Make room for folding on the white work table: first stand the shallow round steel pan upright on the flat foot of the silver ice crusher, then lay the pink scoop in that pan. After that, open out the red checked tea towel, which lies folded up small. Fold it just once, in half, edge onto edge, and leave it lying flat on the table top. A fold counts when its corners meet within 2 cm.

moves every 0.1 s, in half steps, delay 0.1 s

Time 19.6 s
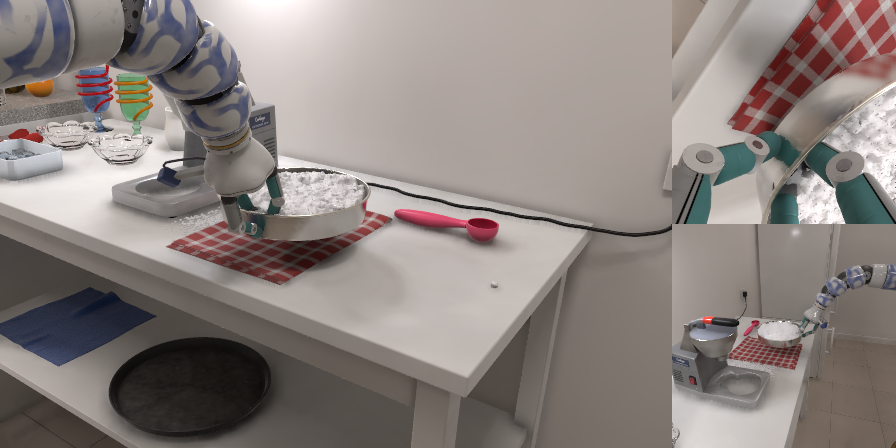C521 R471581459516588544529453583000t500489647i504503648m496503647e430510369

R411492567508464499500
R412492569508464499500
R412494569508468499500
R414496568508470499500
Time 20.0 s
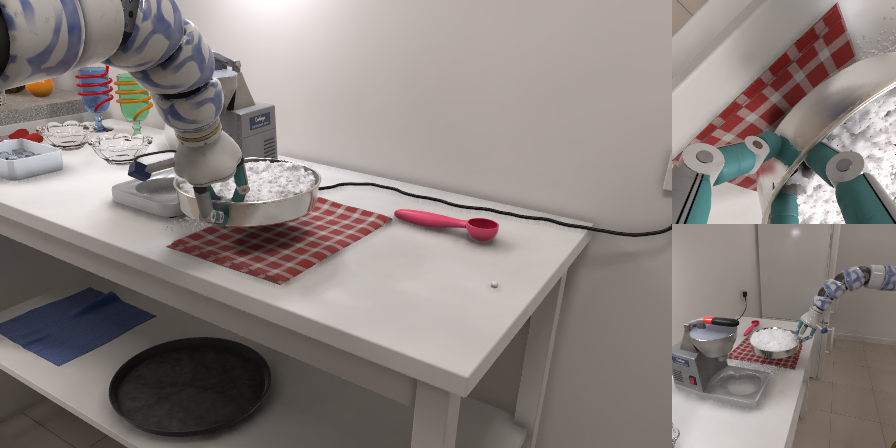C521 R459581469508588546514453587000t500489647i504503648m496503647e431511375

R419496564506476500500
R426496562506480500500
R435498556506484500500
R439498555506488500500
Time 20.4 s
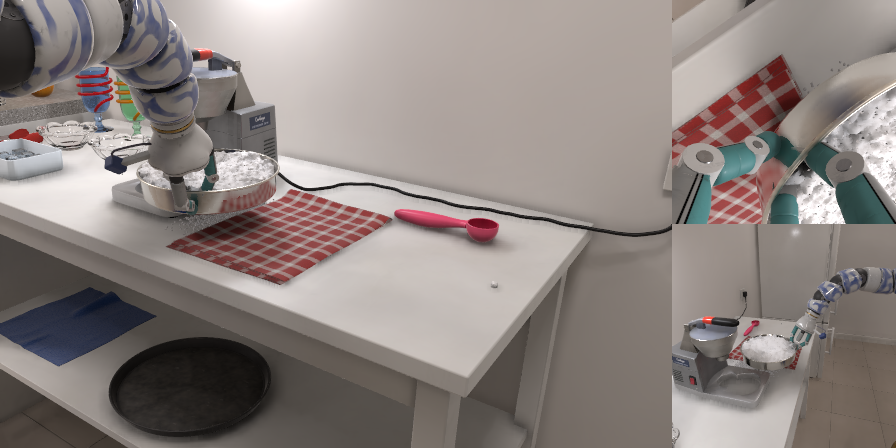C521 R446581480502588547503453588000t500489647i504503648m496503647e430515382

R444498553506492500500
R445498555506494500500
R445498555
R445498555
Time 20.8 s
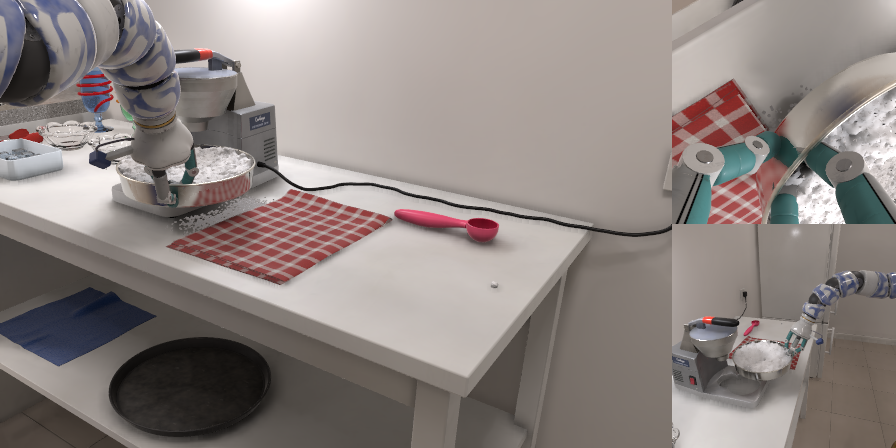C521 R437582489499588547498453588000t500489647i504503648m496503647e428519390

R447498554506498500500
R447498554
R451498553
R454498550
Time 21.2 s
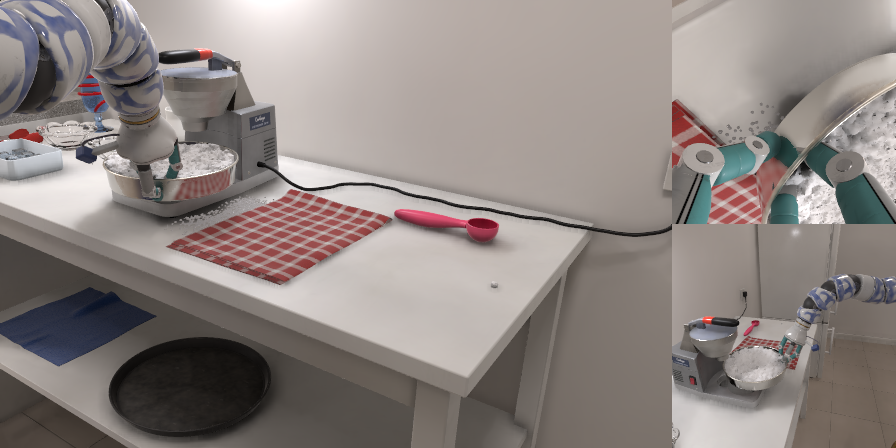C521 R428582498499588547498453588000t500489647i504503648m496503647e425522399

R463502540
R471506531504500501500
R481514517
R488518508502500499500
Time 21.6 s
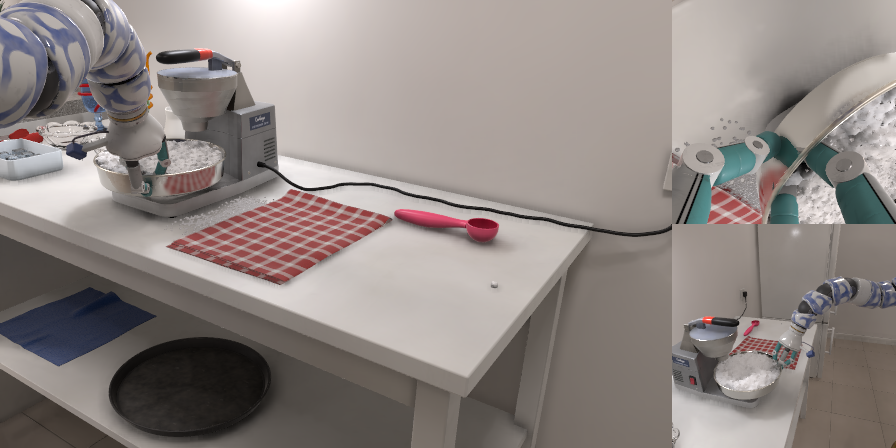C521 R423584504499588547497453588000t500489647i504503648m496503647e423525405

R494520500502500499500
R496518499500500500500
R497510499
hold
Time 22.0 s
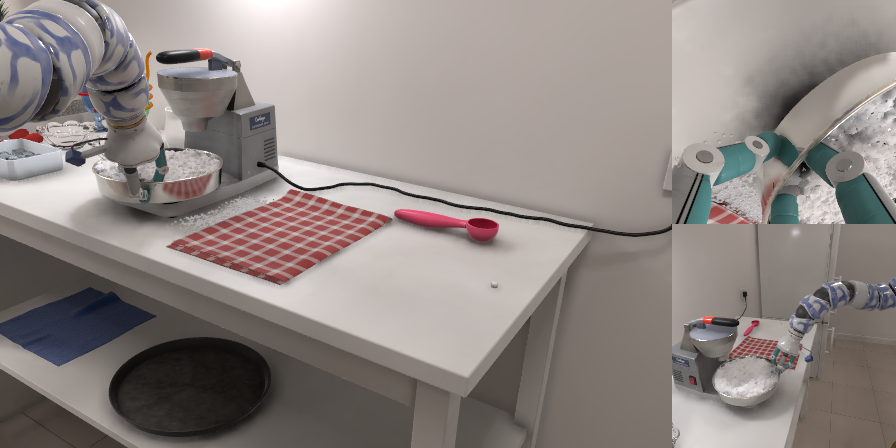C521 R422588505499589545497455589000t500489647i504503648m496503647e422526407

hold
hold
R497494499508500499500
R497498499506500500500e506498485
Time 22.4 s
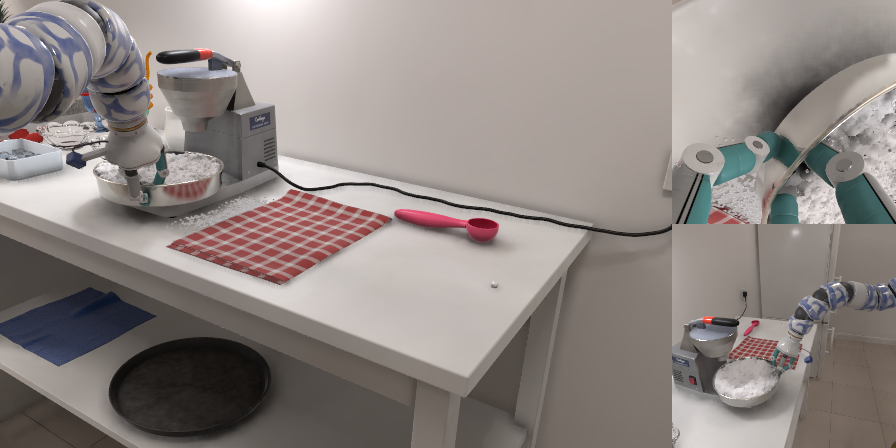C521 R422588505499590544498456590000t500489647i504503648m496503647e422526407

Rt500526483i469481469m530482471
Rt500507494i491494489m508495490
Rt500492499i511506497m489506498
Rt500489500i515508499m485508500
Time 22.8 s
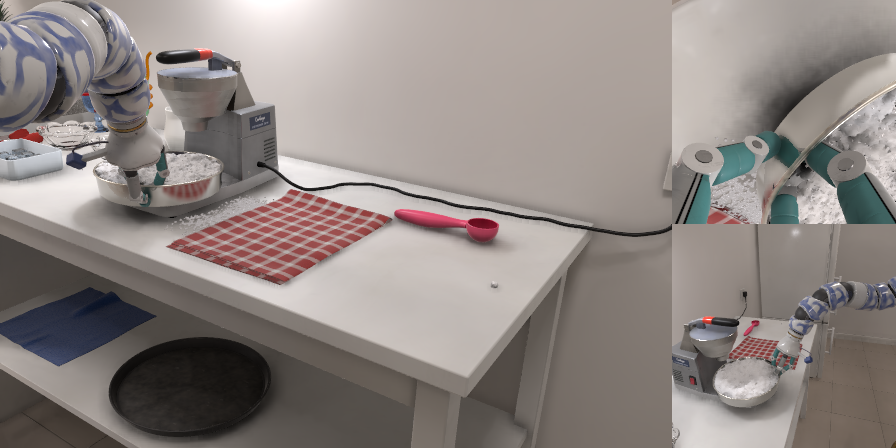C521 R422588505499589545498455589002t500487646i506504647m495504645e423526407

Rt500490501i516508501m484509502
Rt500495501i509505501m491505502
Ri502501501m498501501
Rt500501500
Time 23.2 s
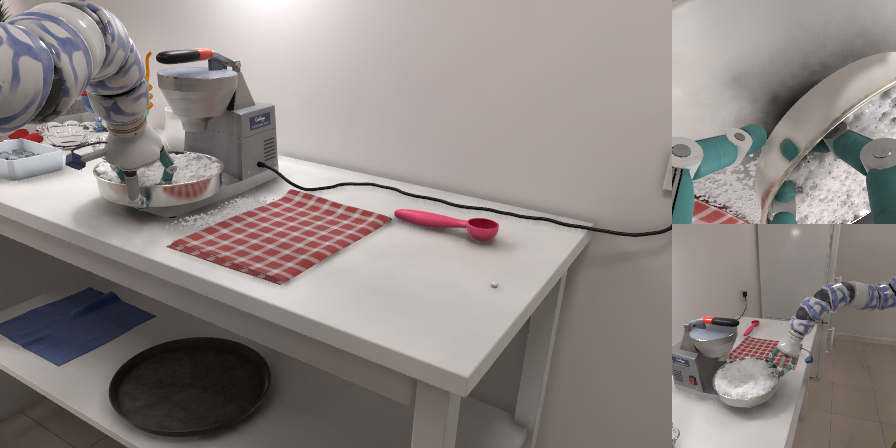C521 R422588505499588547498453588031t500477647i520512646m480512646e423526406

hold
hold
hold
hold
